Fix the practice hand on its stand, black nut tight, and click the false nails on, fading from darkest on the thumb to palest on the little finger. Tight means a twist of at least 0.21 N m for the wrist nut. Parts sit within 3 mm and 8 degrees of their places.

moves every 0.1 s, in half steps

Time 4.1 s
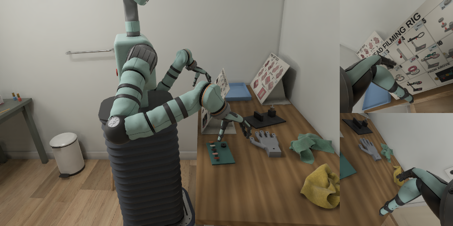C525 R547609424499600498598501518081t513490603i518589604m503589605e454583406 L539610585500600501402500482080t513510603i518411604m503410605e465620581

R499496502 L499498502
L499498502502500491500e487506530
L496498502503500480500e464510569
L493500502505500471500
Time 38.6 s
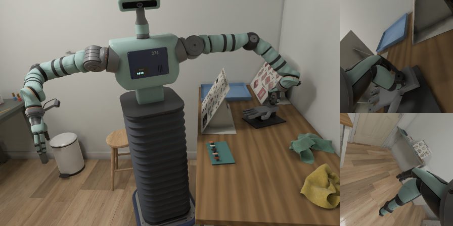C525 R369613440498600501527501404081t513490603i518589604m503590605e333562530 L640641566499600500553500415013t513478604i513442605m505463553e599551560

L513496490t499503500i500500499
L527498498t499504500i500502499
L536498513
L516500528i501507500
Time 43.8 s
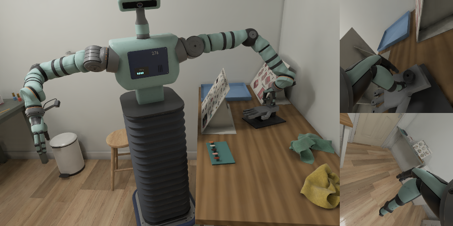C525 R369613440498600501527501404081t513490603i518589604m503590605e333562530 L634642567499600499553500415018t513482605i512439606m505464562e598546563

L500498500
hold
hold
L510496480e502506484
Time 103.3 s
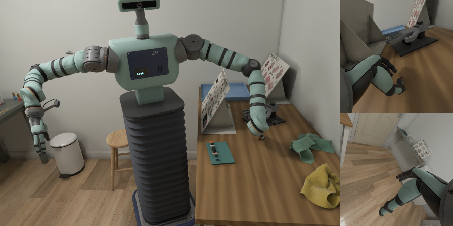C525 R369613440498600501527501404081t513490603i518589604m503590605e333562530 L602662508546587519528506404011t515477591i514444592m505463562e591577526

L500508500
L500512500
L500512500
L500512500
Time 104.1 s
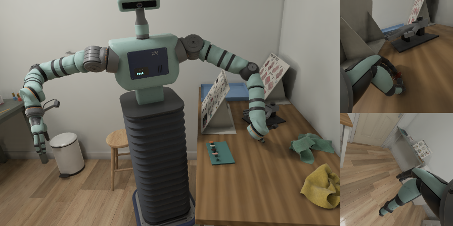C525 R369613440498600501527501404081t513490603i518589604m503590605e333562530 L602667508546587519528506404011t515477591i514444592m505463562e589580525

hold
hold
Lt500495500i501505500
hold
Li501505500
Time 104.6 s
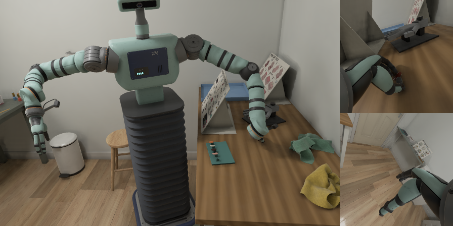C525 R369613440498600501527501404081t513490603i518589604m503590605e333562530 L602667508546587519528506404005t515473591i515448592m505463562e589580525

Li500505500
Lt500499500i500505500
Lt500501500i500501500
Lt500501498i500502498
Lt500498498i501503498m500500497
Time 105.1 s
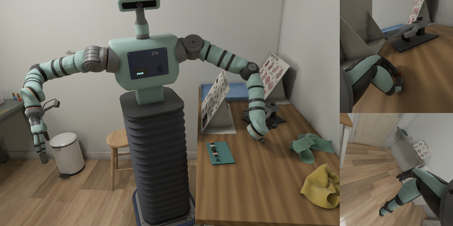C525 R369613440498600501527501404081t513490603i518589604m503590605e333562530 L602666508546587519528506404004t515474591i515451592m505463562e589580525

Lt500498498
Lt500497499i500504499
Li500504499m500500497
hold
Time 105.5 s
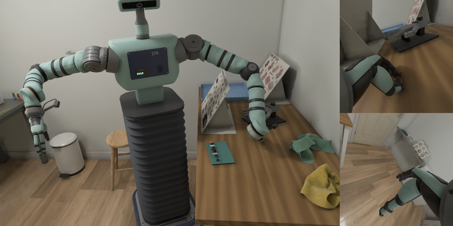C525 R369613440498600501527501404081t513490603i518589604m503590605e333562530 L602666508546587519528506404002t515473590i515452591m505463559e589580525

Lt501497499m500500497
L500496500i501504498m500500497
L502492501
L502482501
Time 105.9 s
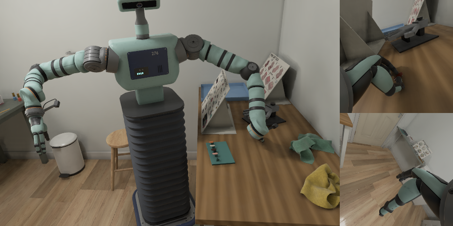C525 R369613440498600501527501404081t513490603i518589604m503590605e333562530 L602666508546587519528506404002t515473590i516453592m505463555e590580525

L500470503
L502454517498498506500
L502438537495498514500
L500432558491498521500
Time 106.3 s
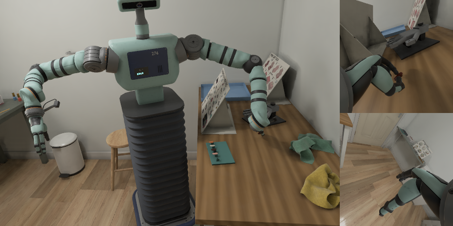C525 R369613440498600501527501404081t513490603i518589604m503590605e333562530 L602656511541589517528505404002t515473590i516453591m505463555e595571532

L500432578488498531500
L500434591485498539500
L498436594484498543500
L495452585485498539500t499496499
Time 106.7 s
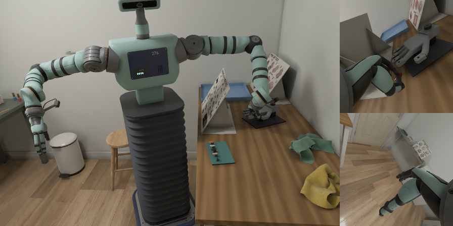C525 R369613440498600501527501404081t513490603i518589604m503590605e333562530 L601643530516599506528502404001t515473590i516454591m505463555e600551554

L496480568488498529500
L498506552492500519500
L500526536499500512500
L500532526499498507500
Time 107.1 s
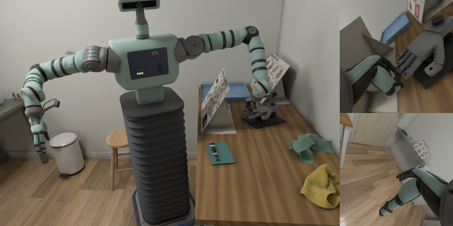C525 R369613440498600501527501404081t513490603i518589604m503590605e333562530 L600643542500600500529500404000t514471590i516454591m505463555e599544561

L500528520
L499518514499500502500t501497499i500503499
hold
hold
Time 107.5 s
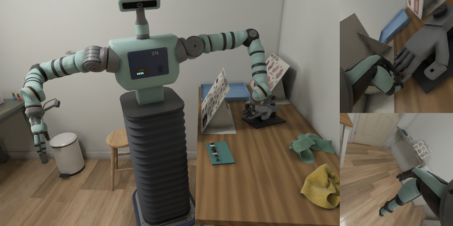C525 R369613440498600501527501404081t513490603i518589604m503590605e333562530 L600648545498600499529500404000t514471590i516454591m505463555e599546561

hold
hold
hold
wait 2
L498498499
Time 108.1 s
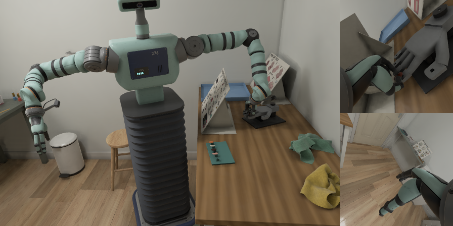C525 R369613440498600501527501404081t513490603i518589604m503590605e333562530 L600648545498600500529500404000t514471590i516454591m505463555e599546561

hold
hold
hold
L500500503500492500500
L501502506500486500500
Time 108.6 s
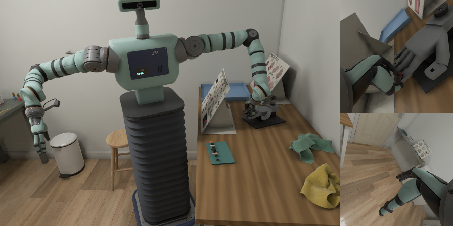C525 R369613440498600501527501404081t513490603i518589604m503590605e333562530 L600648545498600500531500405000t514471590i516454591m505463555e599547561

L500500503500490500500
L500498500500496500500
hold
hold
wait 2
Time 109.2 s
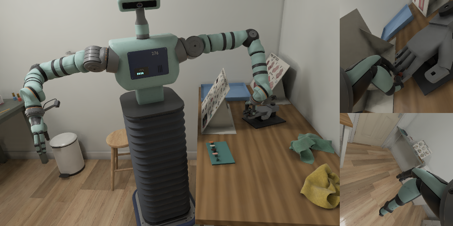C525 R369613440498600501527501404081t513490603i518589604m503590605e333562530 L600649545498600500536500407000t514471590i516454591m505463555e599547562

L499500502
L499502502
L500504500
L500506500
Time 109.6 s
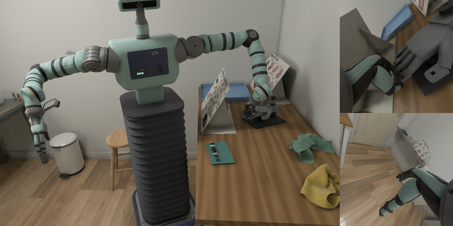C525 R369613440498600501527501404081t513490603i518589604m503590605e333562530 L600649545498600500536500407000t514471590i516455591m505463555e599548561

L500508500
L502508501
L500510503
L500498500
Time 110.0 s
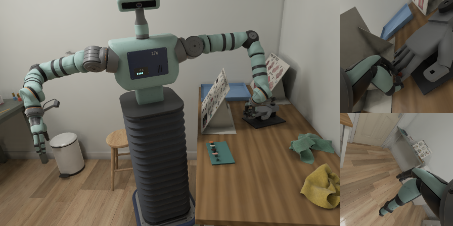C525 R368613440499600501527501404081t513490603i518589604m503590605e333562530 L600651545499600500536500407000t515471589i516455590m505463555e599549561

L502496501
hold
hold
hold
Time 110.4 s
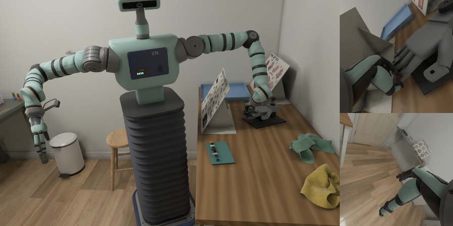C525 R369613440498600501527501404081t513490603i518589604m503590605e333562530 L600650545498600500536500407000t514471590i516455591m505463555e599549561

Lt501496499i501504499
hold
L502500501
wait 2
L502498501
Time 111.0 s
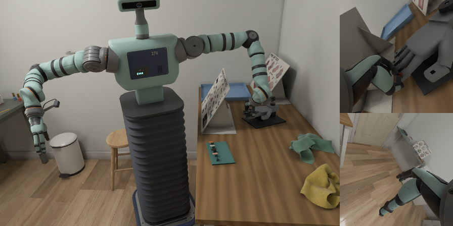C525 R369613440498600501527501404081t513490603i518589604m503590605e333562530 L600650545498600500536500407000t515471590i516455592m505463555e599549561

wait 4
L500498500
hold
hold
hold
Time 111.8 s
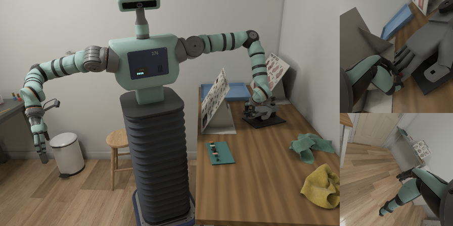C525 R369613440498600501527501404081t513490603i518589604m503590605e333562530 L600650545498600500536500407000t515471590i516455592m505463555e599548561

hold
L502500501t500499499i500499499m500500502
L504500501t500503501i499493500m500500505
Lt500506501i499490500m500501506
L502500501i498490500m500500505
Lt500506500i498491500m500500504
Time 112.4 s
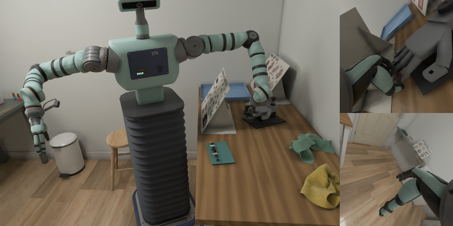C525 R369613440498600501527501404081t513490603i518589604m503590605e333562530 L600650545498600500536500407006t515474590i515447591m505464560e599549561

Li499497500
hold
Lt500499500
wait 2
L500496500i500501501
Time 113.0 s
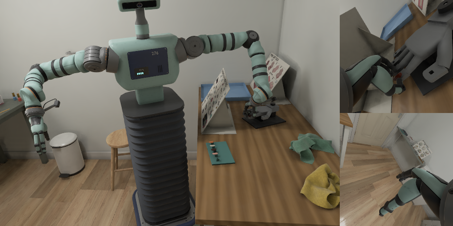C525 R369613440498600501527501404081t513490603i518589604m503590605e333562530 L600651545498600500536500407010t514477590i514444591m505464563e599549561

L500492500
L500486500
L500482500
L500476500
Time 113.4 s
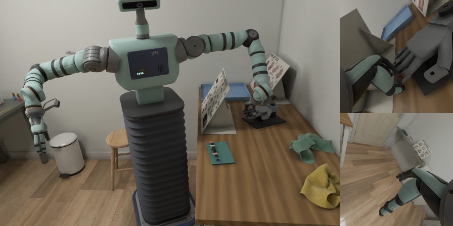C525 R369613440498600501527501404081t513490603i518589604m503590605e333562530 L600648545498600499536500407009t514476590i514445592m505464563e599547562

L497474500
hold
L500494500
hold
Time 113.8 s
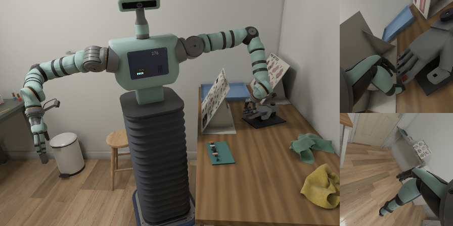C525 R369613440498600501527501404081t513490603i518589604m503590605e333562530 L600645545498600499536500407009t515476590i514445592m505464563e598544562

hold
L503502500500510500500t500498500i500503500
L506504499498518499500t500496500i501505500
Li501506500
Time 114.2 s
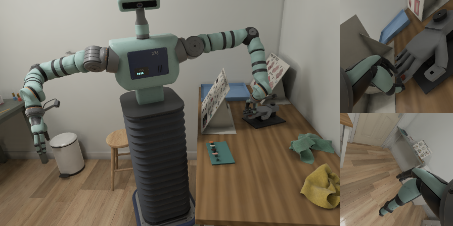C525 R369613440498600501527501404081t513490603i518589604m503590605e333562530 L601646545499600499529499404005t515474590i515448592m505464563e598545562

L500498500500504500500t500497500i501506500
Lt500498500i500506500
Lt500498500i500506500
Lt500498500i501505499
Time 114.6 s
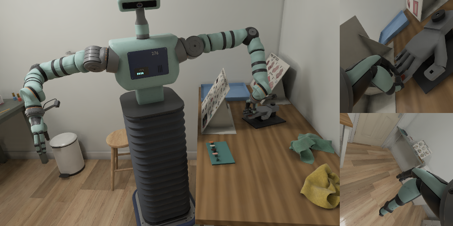C525 R369613440498600501527501404081t513490603i518589604m503590605e333562530 L601646545499600499528500404000t515471591i516455592m505464563e598545562

Lt500497500
L500500503t500496500
L500506503t500495500i500501500
L502508501t500495500
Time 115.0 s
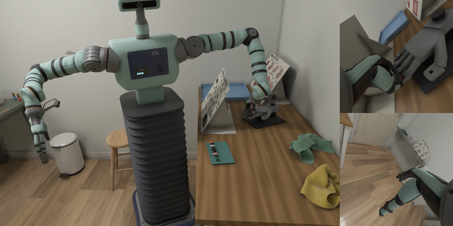C525 R369613440498600501527501404081t513490603i518589604m503590605e333562530 L601647545498600499528500404000t515467591i516457592m505464563e599545562

L502508501t500495500
L500508500t500498498i500503498m500500499
L500510500t501497497i501504497m500500497
L499510502
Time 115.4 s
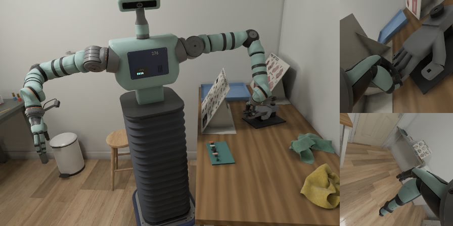C525 R369613440498600501527501404081t513490603i518589604m503590605e333562530 L601649545499600499528500404000t514466590i516457591m505464561e599548561

L499508502t501497499m500500497
L500498500m500500497
hold
Li500503499m500500498
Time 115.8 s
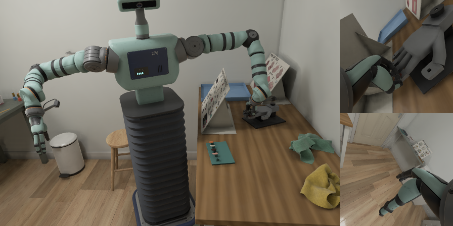C525 R369613440498600501527501404081t513490603i518589604m503590605e333563530 L601649545499600499528500404000t515466590i517458591m505464558e599548561

Lm500500498
Lm500499498
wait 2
L499494502t500499499i500501499m500500501
L499484502t500504500i499495500m500501503
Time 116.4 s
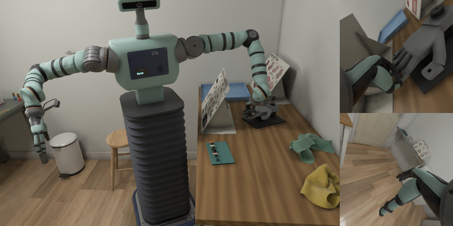C525 R369613440498600501527501404081t513490603i518589604m503590605e333562530 L601649545499600499528500404000t515466590i516458591m505463556e599547561

L500474497t500508501i499489501m500500503
L498468493t500509502i498489501m500500502
L496462476t500507500m500500502
L492458451503502500500m500500504
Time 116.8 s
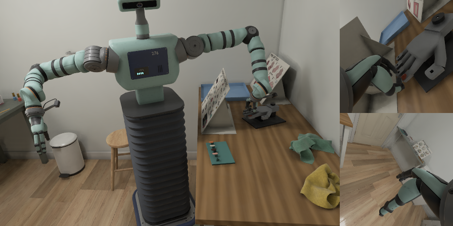C525 R369613440498600501527501404081t513490603i518589604m503590605e333562530 L601643543499600499528499404007t514475591i515446592m505463559e598543562

L489468433503506500500
L486490423502506501500
L471508410502508501500
L448518394502510501500
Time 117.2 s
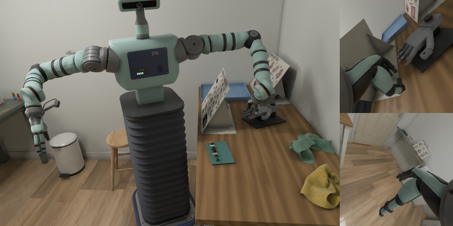C525 R369613440498600501527501404081t513490603i518589604m503590605e333562530 L597640525498600501523501403009t514476590i514445592m506463562e600550554

L428522394503512500500
L418520403501512498500
L416518419500510500500
L418516436502508501500
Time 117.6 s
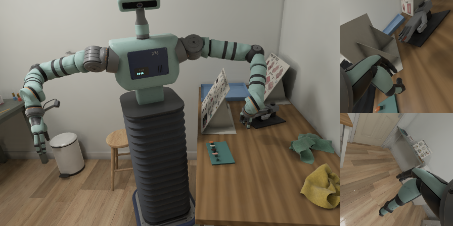C525 R369613440498600501527501404081t513490603i518589604m503590605e333562530 L580645503499600503514503401009t514476590i514445592m506463562e597564536

L419514445502508501500
L419512448500508500500
L418512449500508500500
L420514450502508501500
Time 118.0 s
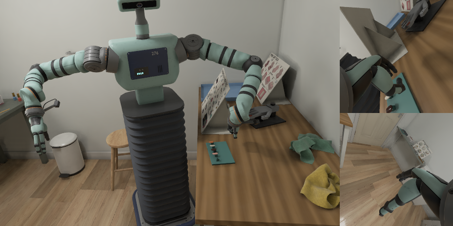C525 R369613440498600501527501404081t513490603i518589604m503590605e333562530 L561648491499600505508505400009t514476590i514445592m506463562e590573520

L426512452502508501500
L433512456499506502500
L439516461499504502500
L444522464500504500500
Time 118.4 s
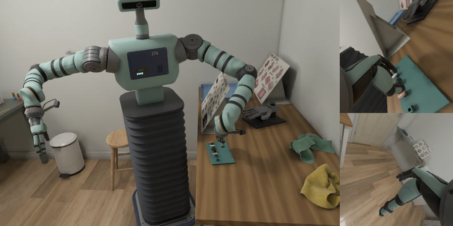C525 R369613440498600501527501404081t513490603i518589604m503590605e333562530 L546652480499600506503506400009t514476590i514445592m506463562e580580507

L457522474
L475516483497502500500
L491508493
hold
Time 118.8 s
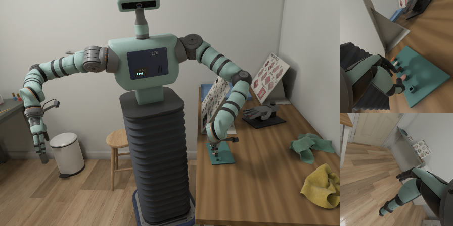C525 R369613440498600501527501404081t513490603i518589604m503590605e333562530 L539656476499600506501506400009t514476590i514445592m506463562e573583502

L500498503
hold
hold
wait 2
L502498504
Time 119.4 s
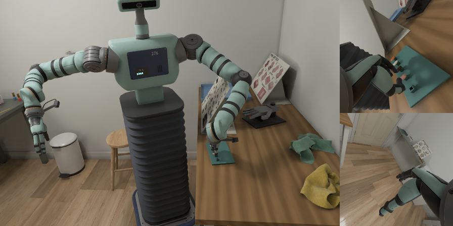C525 R369613440498600501527501404081t513490603i518589604m503590605e333562530 L539656476499600506501506400009t514476590i514445592m506463562e573583502

hold
hold
L503500502
L503508502502502501500
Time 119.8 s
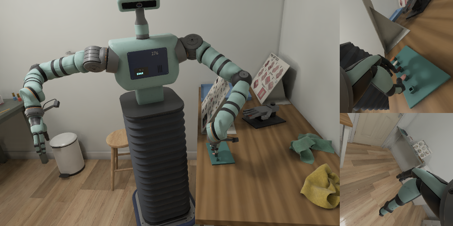C525 R369613440498600501527501404081t513490603i518589604m503590605e333562530 L539657476499600506501506400009t514476590i514445592m506463562e573583502

L502518504
L502520504500502500500
L500518503
L502512501
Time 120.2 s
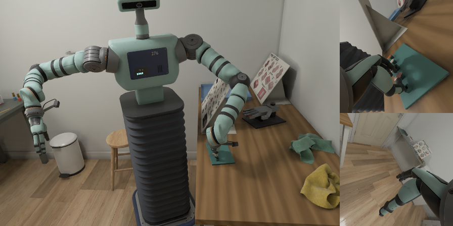C525 R369613440498600501527501404081t513490603i518589604m503590605e333562530 L539662476498600507500507400009t514476590i514445592m506463562e571586501

hold
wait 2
Lt500495500i501506499
hold
Li501505500
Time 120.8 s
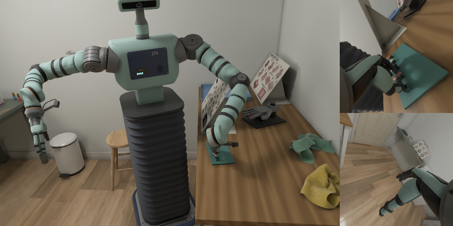C525 R369613440498600501527501404081t513490603i518589604m503590605e333562530 L539662476499600506500506400004t514473590i515449591m506463562e571586501

Li500505500
L500498503t500502500i500501500
Lt500500499i500503498m500500498
Lt501499498m500500497
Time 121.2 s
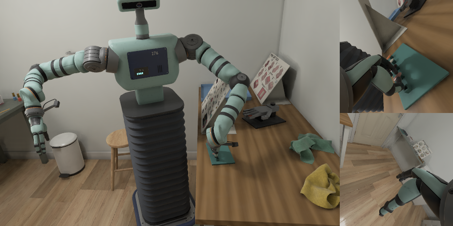C525 R369613440498600501527501404081t513490603i518589604m503590605e333562530 L539662476499600506500506400003t515473590i515451591m506463561e571586502

Lt501496498i501504498
Lm500500497
Lt500497500
Lm500500497
hold
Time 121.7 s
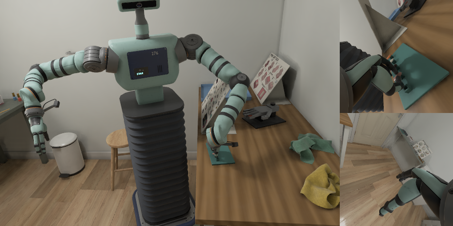C525 R369613440498600501527501404081t513490603i518589604m503590605e333562530 L539662476499600506500506400001t515472590i516452591m506463557e571586501

Lm500500497
L502496501
L502492501
L502484501
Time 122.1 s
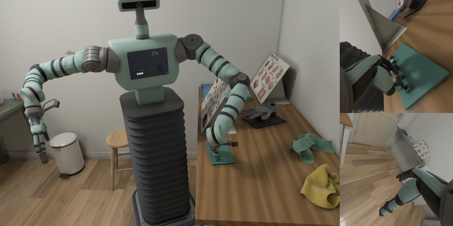C525 R369613440498600501527501404081t513490603i518589604m503590605e333562530 L539661476499600506500506400001t515472590i516453591m506463555e571586501

L503478502
L508468506
L515456509t500497499i500504499
L531450519500498500500e537472524
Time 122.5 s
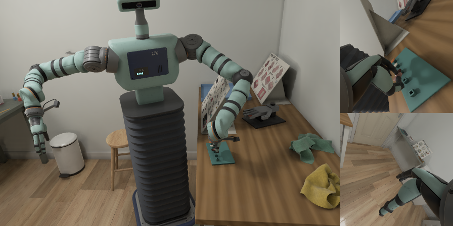C525 R369613440498600501527501404081t513490603i518589604m503590605e333562530 L541654477499600506500506400001t515472590i516453591m506463555e575581503

L550448531500496500500e549468541
L566458539500494500500
L578474546500494500500
L590488557500492500500
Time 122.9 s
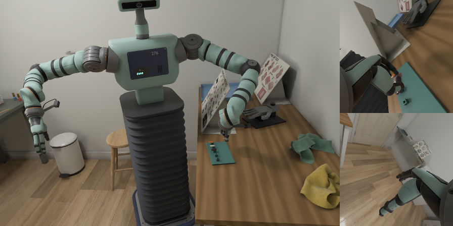C525 R369613440498600501527501404081t513490603i518589604m503590605e333562530 L555646485499600505504505400001t515472591i516453592m506463555e587573514

L604494568498490499500
L616492582498490499500
L620488596498488499500t501496498
L610486600498488499500
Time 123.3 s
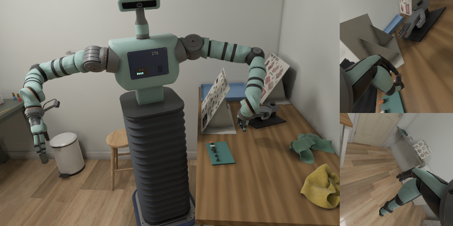C525 R369613440498600501527501404081t513490603i518589604m503590605e333562530 L580644503498600503512503401000t515471590i516454591m506463554e597563534

L592488599498490499500
L572488609498490499500
L556490627498488499500
L535490631497488500500
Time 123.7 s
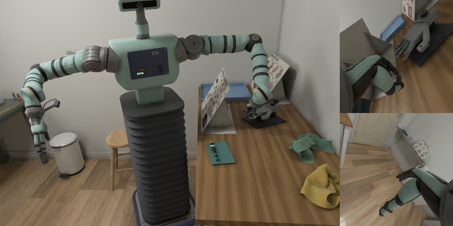C525 R369613440498600501527501404081t513490603i518589604m503590605e333562530 L597643528499600501521501402000t515471590i516454591m506463554e600550554

L515488621497490500500
L500492601500492500500
L491502577500494500500
L491512554
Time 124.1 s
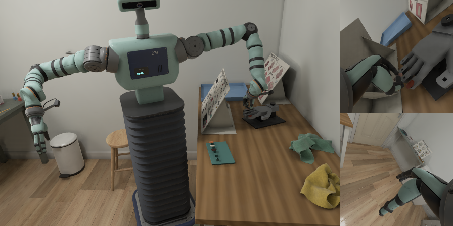C525 R369613440498600501527501404081t513490603i518589604m503590605e333562530 L598642551499600499527500404000t515470590i516455591m506463554e597539565

L495518539
L495520529
L496518522
L498510516
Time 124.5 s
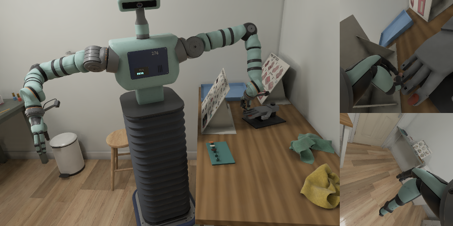C525 R369613440498600501527501404081t513490603i518589604m503590605e333562530 L597647558499600499527500404000t515470590i516455591m506463554e597540566

hold
hold
L498498499
L500498500500498500500
L500498500
